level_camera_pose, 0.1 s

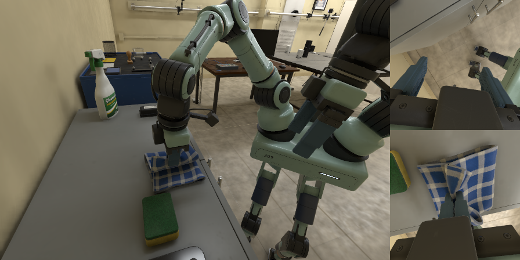R -45 320 366, -5 99 15, -34 -15 93, 6. L 225 200 310, -26 97 3, 35 7 94, 94. Camera 382, 2 53 85, 100 -4 0
R489580342495599515466485593006 L556550328474597503535507594094

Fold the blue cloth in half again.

R490584339494598516466483592004
